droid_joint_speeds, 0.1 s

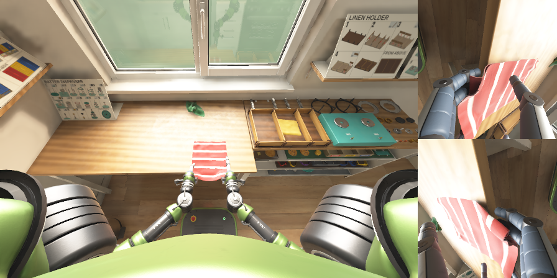R joints -43 -33 110 -83 -41 -77, 376 -100 806, 58 12 -81, -82 11 -57, 101, tips 0 -97 133, 12 21 146, -12 21 146. L joints -46 -32 109 -82 -43 -77, 376 89 804, 58 -12 -81, 82 10 57, 53, tips 0 51 153, 12 -20 147, -12 -20 147. Torso joints 655. Base. Head 0 58. Camera 99 0 1646, 53 0 -85, 0 -100 0

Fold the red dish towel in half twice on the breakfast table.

[0.00, 0.00, 0.00, 0.00, 0.00, 0.00, 0.30, 0.000, 0.111, 0.060, 0.000, 0.000, 0.000, 0.000, -0.011, 0.000, 0.00, 0.00, 0.00, 0.00, 0.00, 0.00, 0.67, 0.000, -0.040, 0.001, 0.000, 0.000, 0.000, 0.000, 0.000, 0.000, 0.000, 0.000, 0.000, 0.00, 0.00, 0.00]
